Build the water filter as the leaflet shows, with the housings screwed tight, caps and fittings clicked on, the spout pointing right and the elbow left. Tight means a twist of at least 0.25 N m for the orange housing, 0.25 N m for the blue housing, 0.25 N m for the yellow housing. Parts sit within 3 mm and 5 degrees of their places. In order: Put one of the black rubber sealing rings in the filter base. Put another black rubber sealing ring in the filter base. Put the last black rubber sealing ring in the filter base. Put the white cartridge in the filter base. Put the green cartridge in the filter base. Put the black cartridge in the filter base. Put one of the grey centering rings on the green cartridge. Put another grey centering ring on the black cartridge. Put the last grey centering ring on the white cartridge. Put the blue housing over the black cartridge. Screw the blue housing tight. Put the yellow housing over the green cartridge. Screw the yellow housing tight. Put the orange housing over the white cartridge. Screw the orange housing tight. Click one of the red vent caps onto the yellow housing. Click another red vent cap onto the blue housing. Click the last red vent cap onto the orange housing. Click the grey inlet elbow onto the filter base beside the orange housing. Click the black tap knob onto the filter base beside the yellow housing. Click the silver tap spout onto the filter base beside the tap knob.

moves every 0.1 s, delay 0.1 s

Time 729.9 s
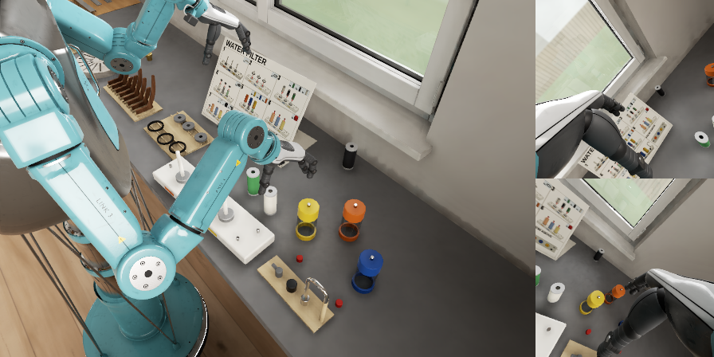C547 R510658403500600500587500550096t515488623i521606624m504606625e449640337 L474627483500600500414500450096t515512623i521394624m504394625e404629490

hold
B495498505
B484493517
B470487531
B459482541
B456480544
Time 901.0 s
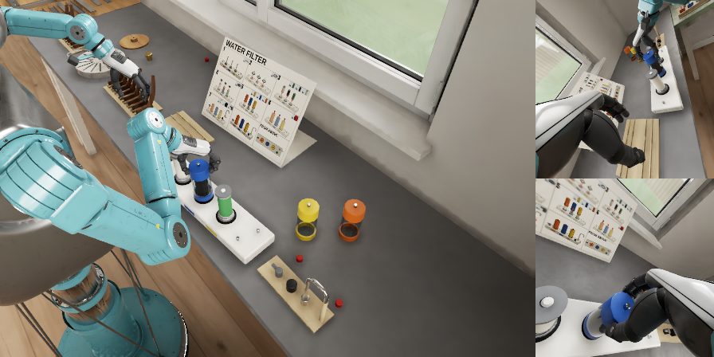C547 R452694446499600503598500522050t516512624i523577625m507577625e444675373 L395675508500600501401500517062t515492625i524415626m506415626e301617508

R501502498499516500500
R501502498499510500500
hold
hold
hold
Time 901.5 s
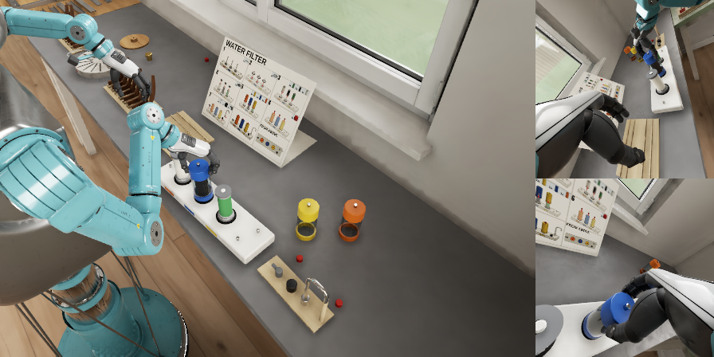C547 R452694446500600502600500501050t515512624i524576625m507577625e428678379 L395675508500600500401500517062t515492625i524415626m506415626e301617508

R500500500500500500500
hold
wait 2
R500500500500500500500
hold
hold
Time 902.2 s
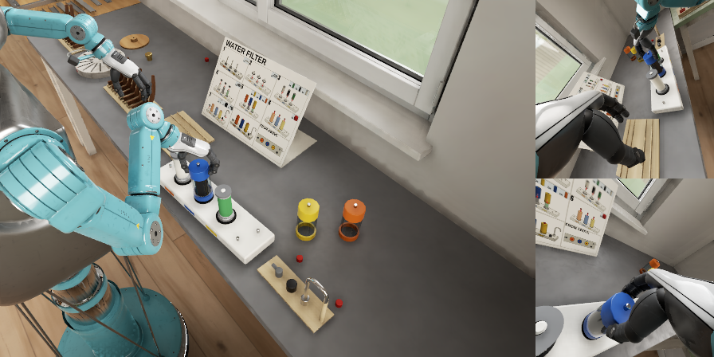C547 R452694446500600503600500500050t515512624i524577625m507577625e428678379 L395675508500600501401500517062t515492625i524415626m506415626e301617508

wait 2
R500501499499499500500t501515498i499493499m499494499e494501500
R500501498t500499500i500499500m500499500e489502500
R500501498498500500500i500501500m500501500
R499501498t499499500i500502500m500502500e493500501
Rt499499500i500502500m500502500
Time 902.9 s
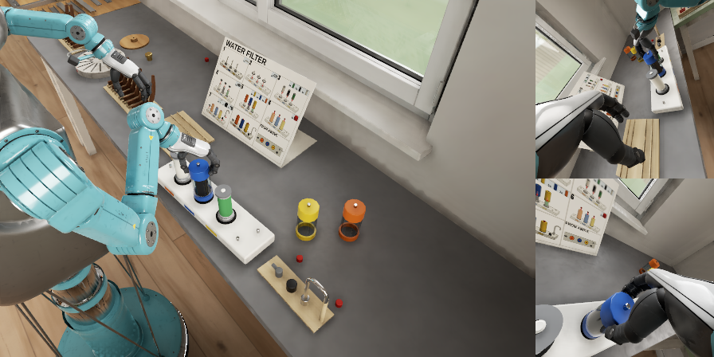C547 R452694446500600501600500500053t515510624i525578625m507578626e425678379 L395675508500600500401500517062t515492625i524415626m506415626e301617508

R498500499499500500500t499498500i500502500m500503500
R499500500t500493500i499508500m500509500
Rt500490500i499515500m500513500
Rt500493500i499513500
Ri500505500
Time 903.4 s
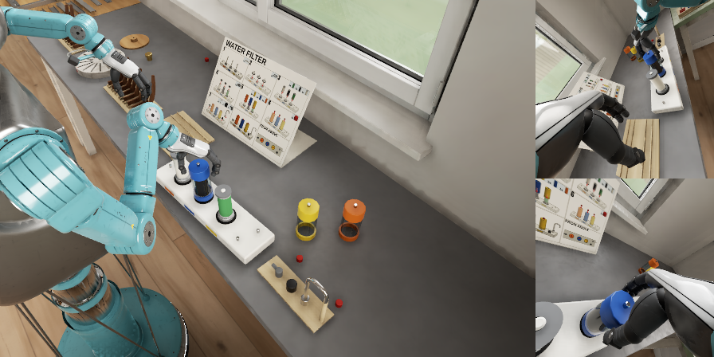C547 R452695445500600500600500500074t515502624i524591625m507590626e424678380 L395675508500600501401500517062t515492625i524415626m506415626e301617508

hold
R500500500500496500500
R500500500500490500500m499500500e511502492
R500500500500483500500e519502486
R500500500500476500500
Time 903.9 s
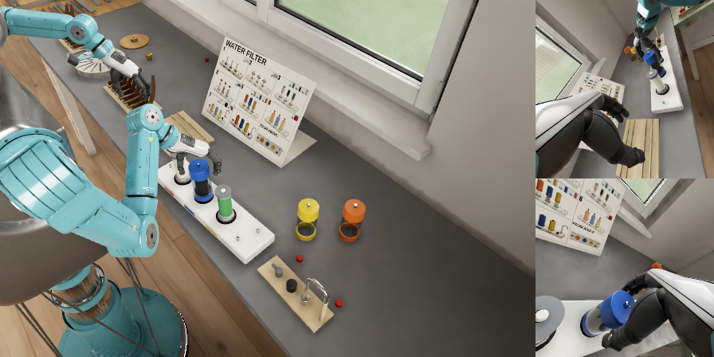C547 R452695445500600500600500510078t515500624i524593625m507593626e426679378 L395675508500600501401500517062t515492625i524415626m506415626e301617508

R500500500500471500500
R500500500500470500500
R500500500500470500500
R500500500500470501500
R500500500500470501500e525495479
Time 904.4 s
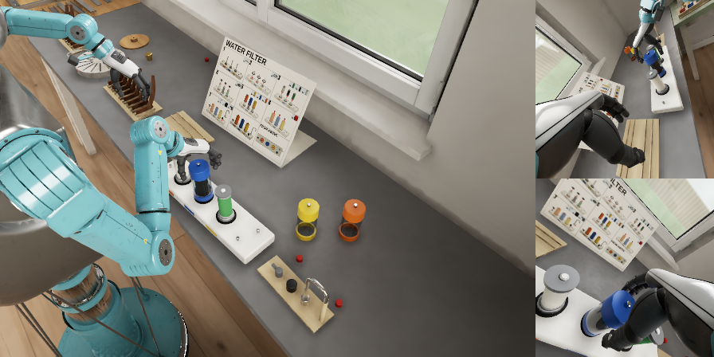C547 R452695446501600499581500559078t515500624i524593625m506593626e436679367 L395675508500600501401500517062t515492625i524415626m506415626e301617508

R500500500500470500500
R500500500500470500500
R500499500500470501500
R501500500500470501500
R501500500500470501500
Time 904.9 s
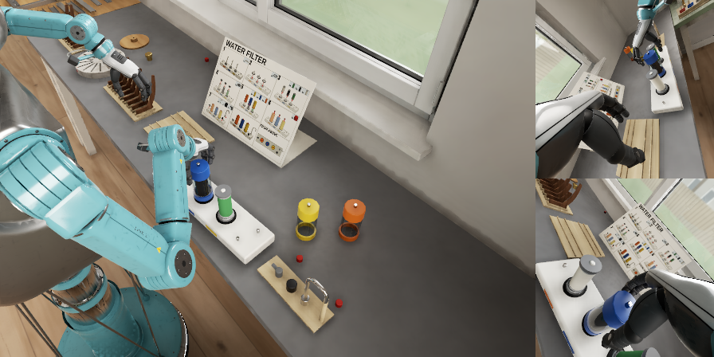C547 R451695446501600499543500590078t515500624i524593625m506593626e449676358 L395675508500600501401500517062t515492625i524415626m506415626e301617508

R500500500500470501500
R500500500500470501500
R500500500500470501500
R500500500500470501500
R500500500500470500500
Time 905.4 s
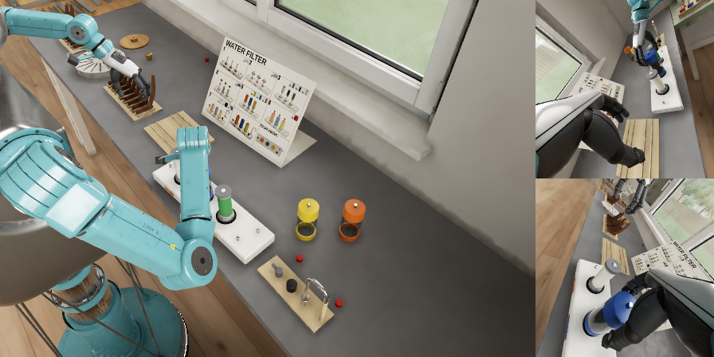C547 R451695445501600499489501599078t515500624i524593625m506593626e461668354 L395675508500600501401500517062t515492625i524415626m506415626e301617508

R500500501500469500500
R500500500500469501500
R500500500500470501500
R500500501500470500500
R499500500500470500500
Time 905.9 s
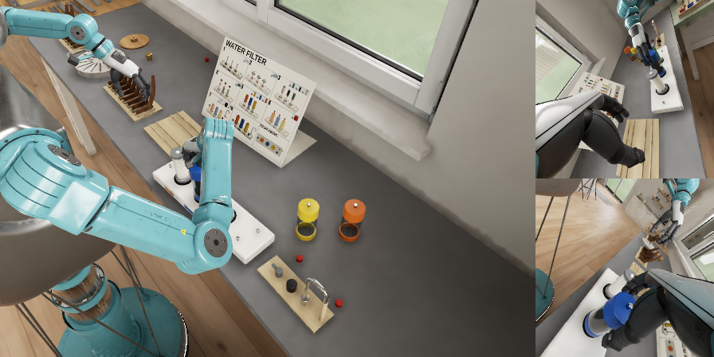C547 R452695446501600500433501575078t515500624i524593625m506593626e468661359 L395675508500600501401500517062t515492625i524415626m506415626e301617508

R499500500500470500500
R500500500500469500500
R501500501500473500500
R500500501500481500500
R499500500500489500500
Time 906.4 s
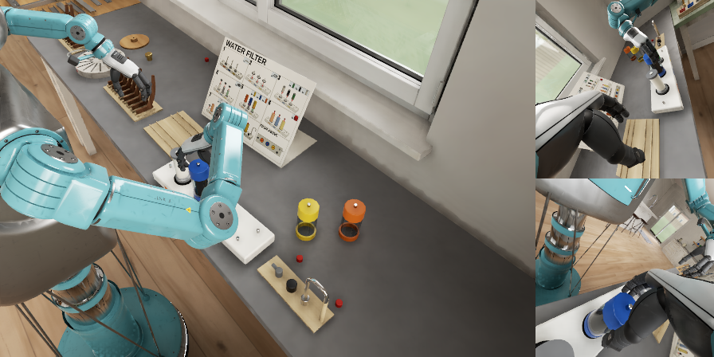C547 R451695446500600501405500532078t515500624i524593625m506593626e471656371 L395675508500600501401500517062t515492625i524415626m506415626e301617508

R500500500
hold
hold
hold
Rt501506500i500494500m500495500
Rt501511500i500489500m500489500
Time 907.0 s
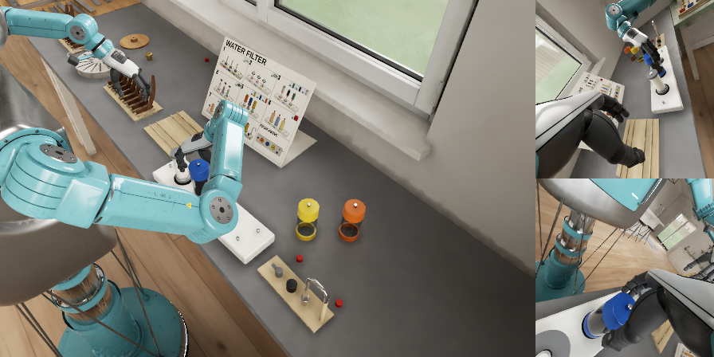C547 R451695446500600500403500525077t515500624i524593625m506593626e471655374 L395675508500600501401500517062t515492625i524415626m506415626e301617508

Rt500512500i500488500m500488500
Rt500511500i500488500m500488500
Rt500511500i500488500m500488500
Rt500498500m500497500
Rt501508499i499497499m500496498
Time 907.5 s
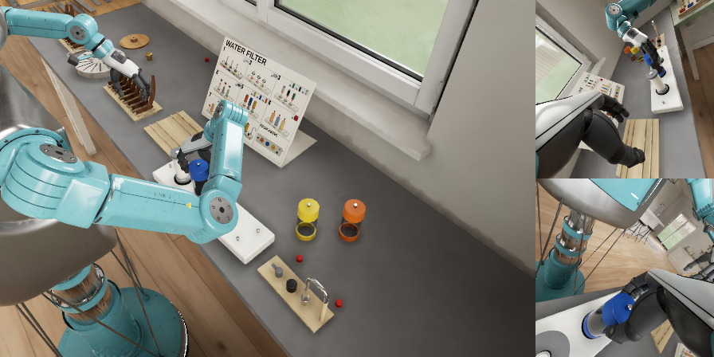C547 R451695446500600500403500526052t515512625i524578626m506579626e471655374 L395675508500600501401500517062t515492625i524415626m506415626e301617508

Rt501520498i498493499m500492497
Rt502529495i498490498m500488496
Rt502526495i499488498
Rt502528494i499485497m500485496
R500500499500501500500
R500501499500506500500
